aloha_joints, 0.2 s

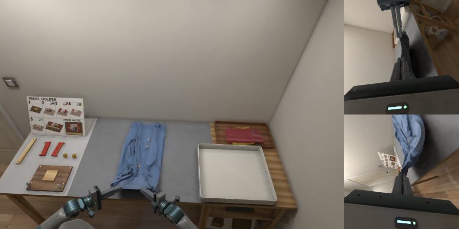R joints 7 39 -32 132 -142 36 -70, 520 -68 136, 62 74 -27, -41 0 -91, 3. L joints 9 41 -34 132 -141 34 -69, 522 68 138, 60 -75 -27, -41 0 -91, 3. Torso joints 737. Base. Camera -80 -245 1349, 71 2 -70, 5 -100 2
[0.154, 0.719, -0.594, 2.296, -2.462, 0.595, -1.212, 0.02, 0.122, 0.688, -0.560, 2.307, -2.478, 0.626, -1.228, 0.02, 0.737, 0.000, 0.000, 0.000]

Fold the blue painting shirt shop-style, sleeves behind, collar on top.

[0.206, 0.714, -0.608, 2.256, -2.426, 0.592, -1.223, 0.04, 0.174, 0.688, -0.571, 2.269, -2.440, 0.625, -1.236, 0.04, 0.737, 0.000, 0.000, 0.000]
